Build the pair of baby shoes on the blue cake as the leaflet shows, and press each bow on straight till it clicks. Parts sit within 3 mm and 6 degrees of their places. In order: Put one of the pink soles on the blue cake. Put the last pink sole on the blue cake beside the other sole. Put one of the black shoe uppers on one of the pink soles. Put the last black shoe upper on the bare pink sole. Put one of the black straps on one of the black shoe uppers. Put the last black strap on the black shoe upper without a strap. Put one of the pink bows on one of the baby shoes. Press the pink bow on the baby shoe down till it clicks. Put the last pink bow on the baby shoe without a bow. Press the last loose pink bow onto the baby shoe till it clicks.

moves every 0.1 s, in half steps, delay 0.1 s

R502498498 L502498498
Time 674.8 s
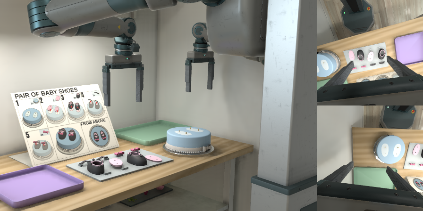C511 R550580748500600500424500435128e623534710 L472576641500600500424500435128e424501572

B500502504
B498507515
B496513530
R495494491 B495519544
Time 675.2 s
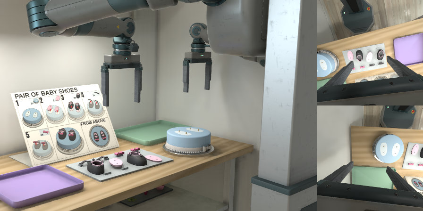C511 R545580747500600499426499433128e620534709 L470576638500600499426499433128e423501569

B494525556
B492530566
B490532573
B490533577
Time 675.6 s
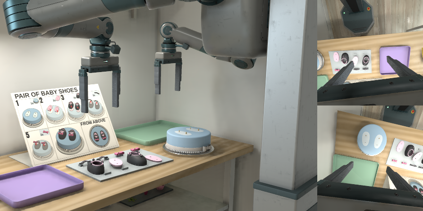C511 R508580728500600500438500421128e592534705 L453576608500600499438500421128e420501536

B490533577
B490532573
B491529566
B493524557
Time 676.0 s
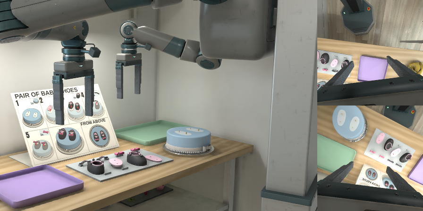C511 R469579697501600500456500410128e556534693 L441576568500600500456500410128e423501490

B495519545
L502498504 B496513530
B498507515
hold
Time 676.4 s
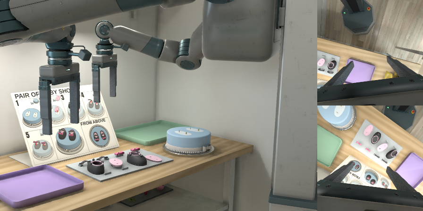C511 R451579676501600500467501406128e534534681 L438576545500600500467500406128e430501462

hold
hold
hold
hold
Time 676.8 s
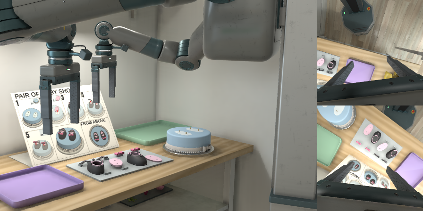C511 R451580677500600500467500406128e533534680 L438576545500600499467500405128e431501461

R503498492500490500500e499488508
R507504489500478500494e504476518
R510516485500460500500e512466529
R515530478500446502490e515470526
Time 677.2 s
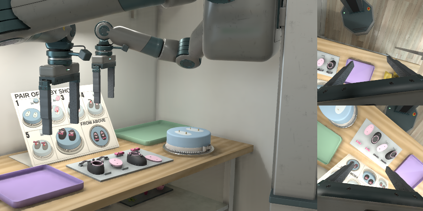C511 R451580676500600500474500403122e534532681 L438576545500600500467500405128e431501461

R517542474500434502500
R519546471500430502489
R518548469500428500500
R518550469500428500489
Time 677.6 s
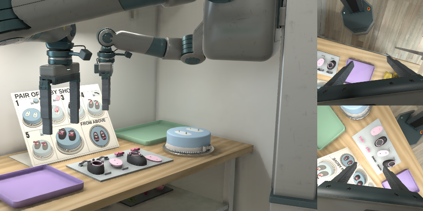C511 R454587672500600500511501401101e538529685 L438576545500600500467500405128e431501461

R518552469500426502500
R518554469500426502489
R518554469500426502500
R518554469500428500490
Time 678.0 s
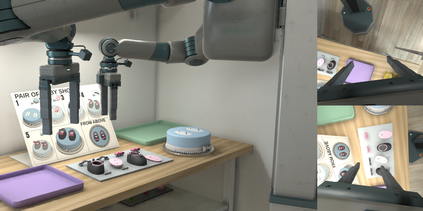C511 R457596667499600501551501414079e540530685 L438576545500600500467500405128e431501461

R518554467500428500500
R516554468500428502490
R516556468500426502500
R516556470500426502500
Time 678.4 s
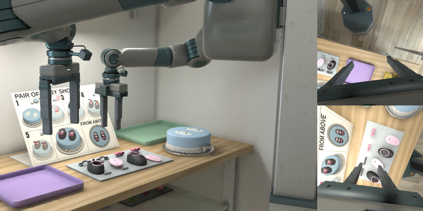C511 R459606662499600500582501443059e542532685 L438576545500600500467500405128e431501461

R518558469500426502500
R518560469500428502500
R518562469500428502500
R518562469502428502500
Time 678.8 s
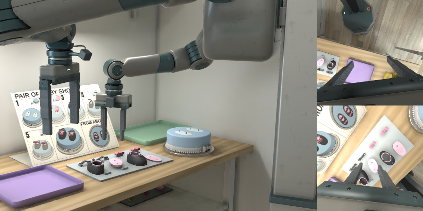C511 R462616658498600500598502482059e543534684 L438576545500600500467500405128e431501461

R517560472502432502500
R515556474502440502500
R512548480500454502500
R508538487500468500500
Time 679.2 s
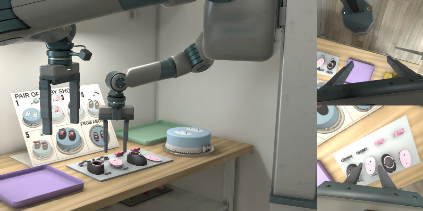C511 R464626653498600500598502521059e543536682 L438576545500600500467500405128e431501461

R505522493
hold
hold
hold
